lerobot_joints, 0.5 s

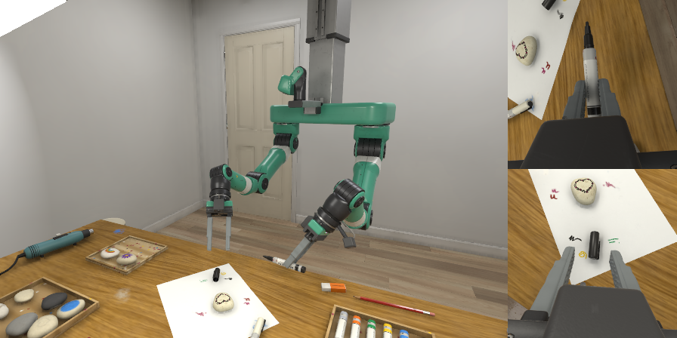R joints -9 57 61 -157 81 149, 610 -9 75, 49 47 -73, 69 -72 0, 42. L joints 13 46 85 -146 108 96, 526 190 61, 40 -45 -80, -91 -12 -39, 15. Torso joints 143. Base. Camera 1082 560 468, -73 -65 -22, -67 75 -1
{"right_j1.pos": -8.8, "right_j2.pos": 57.1, "right_j3.pos": 60.9, "right_j4.pos": -156.7, "right_j5.pos": 81.3, "right_j6.pos": 149.1, "right_grip.pos": 53, "left_j1.pos": 13.1, "left_j2.pos": 46.4, "left_j3.pos": 85.2, "left_j4.pos": -146.2, "left_j5.pos": 108.2, "left_j6.pos": 96.0, "left_grip.pos": 19, "t1.pos": 142.9, "forward.pos": 0.0, "left.pos": 0.0, "turn_left.pos": 0.0}

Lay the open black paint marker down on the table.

{"right_j1.pos": -8.8, "right_j2.pos": 57.1, "right_j3.pos": 60.8, "right_j4.pos": -156.7, "right_j5.pos": 81.3, "right_j6.pos": 149.1, "right_grip.pos": 53, "left_j1.pos": 12.6, "left_j2.pos": 51.0, "left_j3.pos": 74.4, "left_j4.pos": -147.2, "left_j5.pos": 107.9, "left_j6.pos": 99.0, "left_grip.pos": 0, "t1.pos": 142.9, "forward.pos": 0.0, "left.pos": 0.0, "turn_left.pos": 0.0}
